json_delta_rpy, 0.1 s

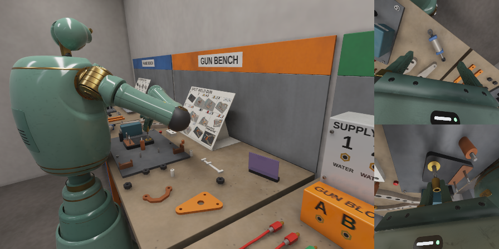R 341 -112 948, -8 46 -88, -99 -17 0, 18. L 324 299 1044, 0 0 -100, 0 100 0, 110. Base. Camera -290 -979 1287, 71 64 -30, 66 -75 -6

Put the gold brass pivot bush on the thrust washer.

{"right": {"position": {"x": -0.1, "y": 0.3, "z": -1.8}, "grip": 0.00}}
